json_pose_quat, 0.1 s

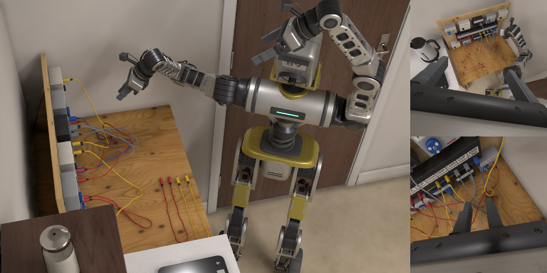R 93 -601 296, 13 -59 -80, -98 -18 -2, 26. L 272 -103 735, 4 -75 -67, -99 6 -12, 110. Base. Camera 1516 1 1646, -69 -14 -71, -24 97 5
{"right": {"position": [0.093, -0.601, 0.296], "rotation": [0.195, 0.726, -0.610, 0.250], "gripper": 0.026}, "left": {"position": [0.272, -0.103, 0.735], "rotation": [0.257, 0.607, -0.681, 0.318], "gripper": 0.110}, "base": [0.000, 0.000, 0.000]}

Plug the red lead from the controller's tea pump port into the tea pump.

{"right": {"position": [0.047, -0.612, 0.262], "rotation": [0.173, 0.656, -0.704, 0.210]}, "left": {"position": [0.273, -0.103, 0.735], "rotation": [0.257, 0.608, -0.681, 0.318]}}
